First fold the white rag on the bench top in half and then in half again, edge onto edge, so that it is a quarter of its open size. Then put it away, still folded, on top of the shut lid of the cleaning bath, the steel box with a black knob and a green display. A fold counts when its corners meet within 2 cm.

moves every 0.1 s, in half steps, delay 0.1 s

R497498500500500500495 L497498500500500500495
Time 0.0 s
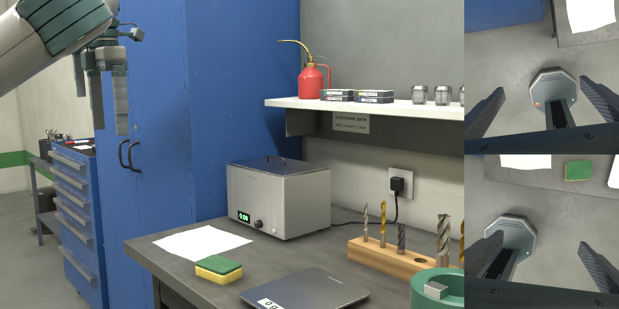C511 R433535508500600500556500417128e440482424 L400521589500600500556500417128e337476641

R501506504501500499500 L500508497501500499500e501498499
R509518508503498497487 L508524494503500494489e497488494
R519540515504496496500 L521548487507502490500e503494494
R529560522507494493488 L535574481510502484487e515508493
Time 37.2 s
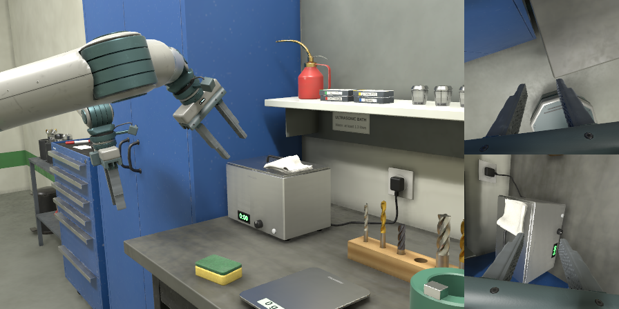C511 R500554552553577536436564457060e453501444 L417598582513599506542500409050e355507640

hold
hold
hold
hold
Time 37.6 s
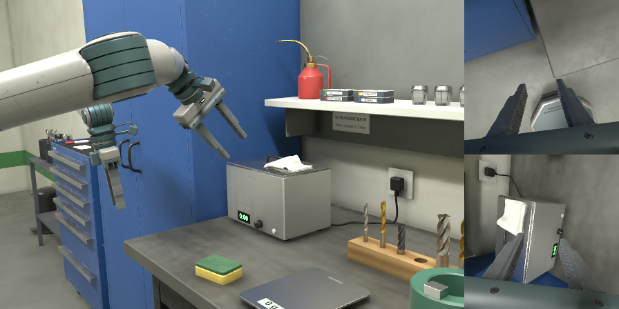C511 R500554552553577536436564457060e453501444 L417598582513599506542500409050e355507640

done
